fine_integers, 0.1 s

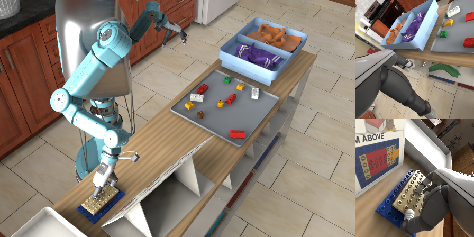R -90 -604 809, 3 -3 -100, -83 -56 -1, 30, tips 16 16 107, 16 78 107, 6 45 63. L 405 65 950, 0 0 -100, -100 0 0, 96, tips 15 12 123, 21 -106 124, 4 -106 125. Base. Camera -106 -1355 1915, 26 66 -71, 94 -33 3
-9029,-60388,80873,27641,-14671,593,3003,1581,1645,10712,1645,7761,10712,617,4535,6253,40452,6513,95044,-22215,22211,-5,9600,1516,1197,12310,2121,-10565,12424,411,-10619,12530,0,0,0

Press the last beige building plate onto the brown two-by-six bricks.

-9034,-60210,80473,27677,-14775,571,1514,1583,1946,10712,1645,7463,10711,617,4435,6553,40451,6492,95021,-22218,22205,-3,9600,1516,1197,12310,2121,-10565,12424,411,-10619,12530,-3,-15,-1
